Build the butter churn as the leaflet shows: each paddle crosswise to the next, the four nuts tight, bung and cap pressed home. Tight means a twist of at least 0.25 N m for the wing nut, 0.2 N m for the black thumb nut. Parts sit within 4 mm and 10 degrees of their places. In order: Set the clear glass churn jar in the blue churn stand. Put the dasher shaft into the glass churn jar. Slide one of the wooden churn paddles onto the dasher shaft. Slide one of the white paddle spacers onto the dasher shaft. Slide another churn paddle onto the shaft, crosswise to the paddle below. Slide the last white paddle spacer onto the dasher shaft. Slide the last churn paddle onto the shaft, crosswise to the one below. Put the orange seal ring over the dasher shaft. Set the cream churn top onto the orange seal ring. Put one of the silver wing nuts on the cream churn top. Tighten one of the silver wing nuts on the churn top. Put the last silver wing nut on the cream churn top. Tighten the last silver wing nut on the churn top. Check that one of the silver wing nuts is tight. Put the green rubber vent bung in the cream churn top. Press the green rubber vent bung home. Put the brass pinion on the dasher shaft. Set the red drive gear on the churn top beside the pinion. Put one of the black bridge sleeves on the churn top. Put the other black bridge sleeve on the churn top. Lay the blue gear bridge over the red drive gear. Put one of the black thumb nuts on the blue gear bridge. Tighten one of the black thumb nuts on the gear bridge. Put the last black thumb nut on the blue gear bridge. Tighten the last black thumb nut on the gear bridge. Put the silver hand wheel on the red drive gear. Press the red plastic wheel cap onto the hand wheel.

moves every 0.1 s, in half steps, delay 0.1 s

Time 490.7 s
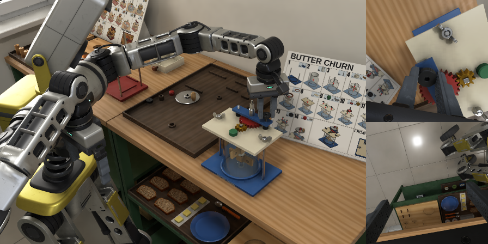C535 R437660437500600500429500570110e404633380 L550688519500600500400500491025e499643569

L500500500
hold
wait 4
L502500501
L502502501
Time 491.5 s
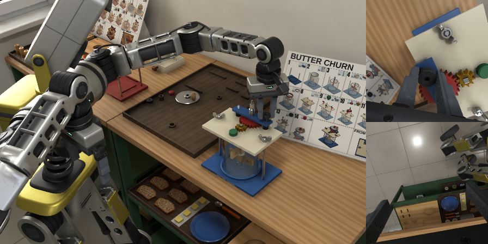C535 R437660437500600500429500570110e404633380 L550688519500600500400500491025e499643569

L502506501
hold
L500508500
hold
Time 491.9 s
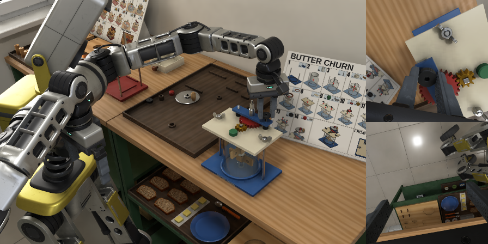C535 R437660437500600500429500570110e404633380 L550688519500600500400500491025e499643569

L500506500
hold
L502500501
L502502501
L500506500
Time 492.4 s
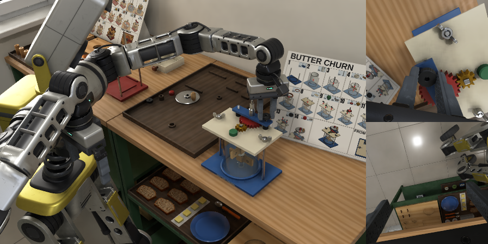C535 R437660437500600500429500570110e404633380 L550689519500600500400500491025e499644569

L502506501
L502504501
hold
hold
L502504501500522500500
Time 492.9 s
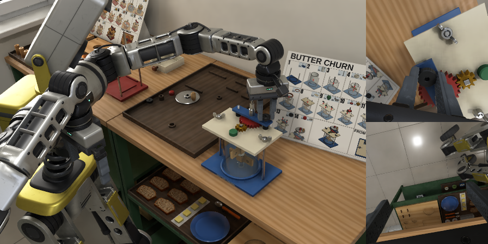C535 R437660437500600500429500570110e404633380 L549689519500600500400500491025e499644569

L502504501500560500500
L502504501500586500500
L502502501500594500500
L502502501500594500500
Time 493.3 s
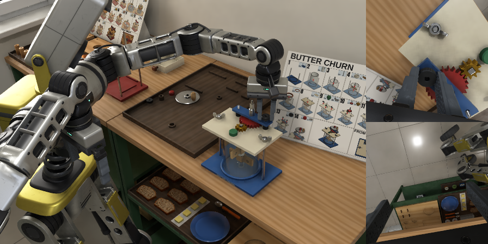C535 R437660437500600500429500570110e404633380 L549689519500600500407500537025e499645569

L502504501500594500500
L502504501500596500500
L502504501500596500500
L502502501500594500500
